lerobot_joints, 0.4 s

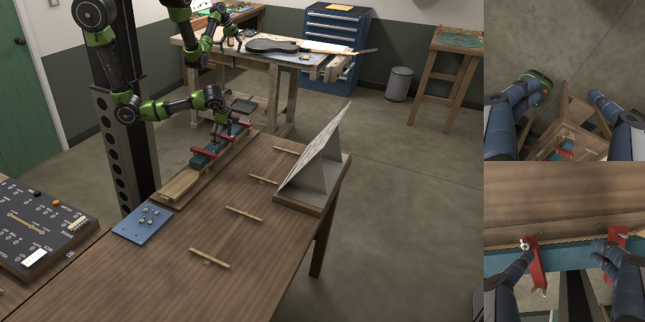R joints -29 3 104 33 -86 123, 427 39 988, 0 -1 -100, -1 -100 1, 86, tips 0 -55 146, 12 48 146, -12 48 146. L joints 98 19 110 39 -108 131, 80 699 1148, 0 0 -100, 87 50 0, 71, tips 0 45 145, 12 -43 146, -12 -44 146. Torso joints 782. Base. Camera 1129 -1088 1787, -39 72 -57, 88 48 2
{"right_j1.pos": -29.2, "right_j2.pos": 2.8, "right_j3.pos": 103.9, "right_j4.pos": 33.4, "right_j5.pos": -85.6, "right_j6.pos": 123.4, "right_grip.pos": 68, "right_thumb_x.pos": 0.0, "right_thumb_y.pos": -55.5, "right_thumb_z.pos": 145.6, "right_index_x.pos": 11.5, "right_index_y.pos": 47.9, "right_index_z.pos": 146.4, "right_middle_x.pos": -11.5, "right_middle_y.pos": 47.7, "right_middle_z.pos": 146.4, "left_j1.pos": 98.1, "left_j2.pos": 19.2, "left_j3.pos": 110.4, "left_j4.pos": 38.7, "left_j5.pos": -107.7, "left_j6.pos": 131.1, "left_grip.pos": 57, "left_thumb_x.pos": 0.0, "left_thumb_y.pos": 45.1, "left_thumb_z.pos": 145.4, "left_index_x.pos": 11.5, "left_index_y.pos": -43.1, "left_index_z.pos": 146.2, "left_middle_x.pos": -11.5, "left_middle_y.pos": -43.8, "left_middle_z.pos": 146.3, "t1.pos": 781.5, "forward.pos": 0.0, "left.pos": 0.0, "turn_left.pos": 0.0}

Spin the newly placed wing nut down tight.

{"right_j1.pos": -29.2, "right_j2.pos": 3.5, "right_j3.pos": 106.0, "right_j4.pos": 34.0, "right_j5.pos": -87.5, "right_j6.pos": 124.7, "right_grip.pos": 70, "right_thumb_x.pos": 0.0, "right_thumb_y.pos": -53.7, "right_thumb_z.pos": 145.1, "right_index_x.pos": 11.5, "right_index_y.pos": 48.3, "right_index_z.pos": 146.4, "right_middle_x.pos": -11.5, "right_middle_y.pos": 48.1, "right_middle_z.pos": 146.4, "left_j1.pos": 98.1, "left_j2.pos": 19.1, "left_j3.pos": 110.7, "left_j4.pos": 38.7, "left_j5.pos": -107.7, "left_j6.pos": 131.2, "left_grip.pos": 57, "left_thumb_x.pos": 0.0, "left_thumb_y.pos": 45.6, "left_thumb_z.pos": 144.9, "left_index_x.pos": 11.5, "left_index_y.pos": -43.5, "left_index_z.pos": 146.2, "left_middle_x.pos": -11.5, "left_middle_y.pos": -43.4, "left_middle_z.pos": 146.2, "t1.pos": 781.7, "forward.pos": 0.0, "left.pos": 0.2, "turn_left.pos": 0.1}
